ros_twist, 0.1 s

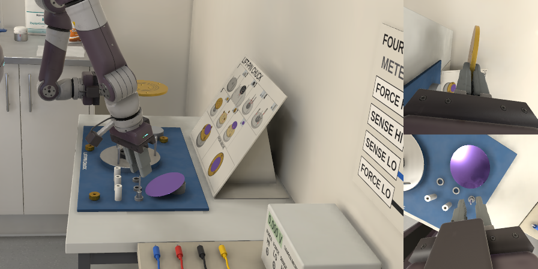R 488 -232 90, 26 20 -94, 63 -78 1, 22. L 467 310 118, 99 15 -1, 1 0 100, 8. Base. Camera 384 -1461 642, 18 92 -35, 98 -16 8

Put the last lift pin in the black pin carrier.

right_twist: {linear: {x: -0.003, y: 0.012, z: -0.072}, angular: {x: 0.00, y: 0.00, z: 0.00}}
right_gripper: {position: 0.022}
left_twist: {linear: {x: 0.000, y: 0.000, z: 0.000}, angular: {x: 0.00, y: 0.00, z: 0.00}}
left_gripper: {position: 0.000}
cmd_vel: {linear: {x: 0.000, y: 0.000}, angular: {z: 0.00}}
